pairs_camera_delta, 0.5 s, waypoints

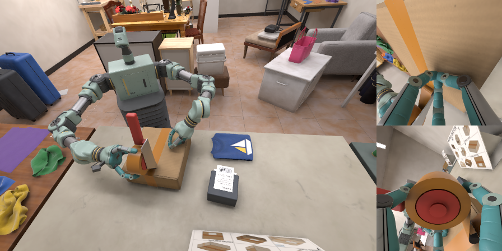R -189 131 642, 98 9 -18, 8 66 75, 100, tips 0 -60 147, 52 26 147, -50 25 147. L -79 97 822, -56 71 43, 77 25 59, 0, tips 0 2 144, 4 -6 147, -6 -6 147. Base. Camera 1561, -7 -70 -71

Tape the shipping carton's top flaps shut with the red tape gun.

R: position x=+2 y=-2 z=+5 rotation rx=-0.9 ry=+0.0 rz=+0.0 grip=-15 thumb thumb_x=+0 thumb_y=+33 thumb_z=-4 index index_x=-31 index_y=-25 index_z=-7 middle middle_x=+33 middle_y=-20 middle_z=-7 | L: position x=-1 y=+9 z=+8 rotation rx=+0.7 ry=+0.3 rz=-0.3 grip=+39 thumb thumb_x=+0 thumb_y=-22 thumb_z=-16 index index_x=-33 index_y=+22 index_z=-32 middle middle_x=+32 middle_y=+22 middle_z=-31 | base forward=+0 left=+0 turn_left=+0.0
